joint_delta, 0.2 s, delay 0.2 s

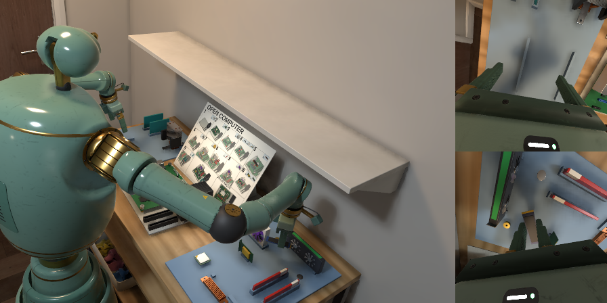R joints 53 74 -49 81 111 -102 101, 450 -550 94, 0 0 -100, -92 -40 0, 21. L joints 50 64 -45 118 96 -104 67, 468 319 123, 25 -4 -97, -17 -98 0, 110. Torso joints 299. Base. Camera -404 -942 964, 68 51 -53, 66 -75 11

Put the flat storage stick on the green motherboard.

R520536510598551439461479 L500500500499500501499500
